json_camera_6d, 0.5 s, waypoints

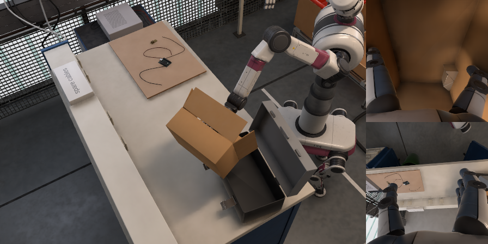R 420 -658 1969, -21 71 67, 48 68 -56, 126, tips 0 -75 145, 23 74 147, 0 74 147, -23 74 147. L 97 76 1635, -64 75 -17, 26 42 87, 126, tips 0 91 131, 23 -95 136, 0 -95 136, -23 -95 136. Camera 2525, -7 -61 -79
{"right": {"position": [0.420, -0.658, 1.969], "rotation": [0.852, -0.208, 0.481, 0.481, 0.675, -0.559], "gripper": 0.126, "thumb": [0.000, -0.075, 0.145], "index": [0.023, 0.074, 0.147], "middle": [0.000, 0.074, 0.147], "ring": [-0.023, 0.074, 0.147]}, "left": {"position": [0.097, 0.076, 1.635], "rotation": [-0.718, -0.515, 0.468, 0.264, 0.421, 0.868], "gripper": 0.126, "thumb": [0.000, 0.091, 0.131], "index": [0.023, -0.095, 0.136], "middle": [0.000, -0.095, 0.136], "ring": [-0.023, -0.095, 0.136]}}

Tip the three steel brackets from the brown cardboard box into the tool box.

{"right": {"position": [0.420, -0.658, 1.969], "rotation": [0.852, -0.208, 0.481, 0.481, 0.675, -0.560], "gripper": 0.126, "thumb": [0.000, -0.075, 0.145], "index": [0.023, 0.074, 0.147], "middle": [0.000, 0.074, 0.147], "ring": [-0.023, 0.074, 0.147]}, "left": {"position": [0.099, 0.074, 1.636], "rotation": [-0.798, -0.409, 0.443, 0.107, 0.627, 0.772], "gripper": 0.126, "thumb": [0.000, 0.124, 0.094], "index": [0.023, -0.112, 0.114], "middle": [0.000, -0.113, 0.113], "ring": [-0.023, -0.113, 0.115]}}
